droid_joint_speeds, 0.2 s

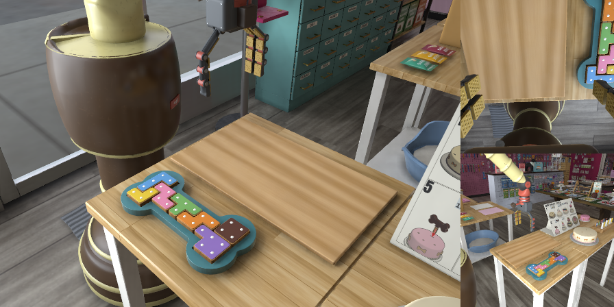R joints 32 6 30 96 0 48 -8, 480 -276 223, 0 0 -100, -41 -91 0, 132. Torso joints 260. Camera 713 -966 569, -26 77 -58, 94 33 1

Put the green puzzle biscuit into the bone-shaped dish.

done
